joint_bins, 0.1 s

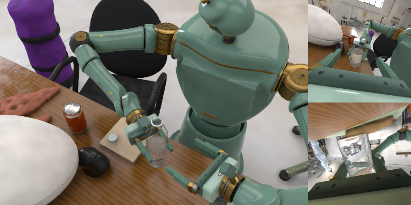R joints 118 53 -117 129 -48 -23 -37, 542 -36 123, 46 88 -8, -88 47 0, 62. L joints 85 38 -51 93 -65 78 -82, 555 48 195, -22 -96 -18, -98 22 0, 106. Torso joints 129. Camera 901 158 786, -58 -35 -73, -52 86 0

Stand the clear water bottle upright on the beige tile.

122 140 134 131 111 138 134 119 130 131 130 127 129 132 128 246 128
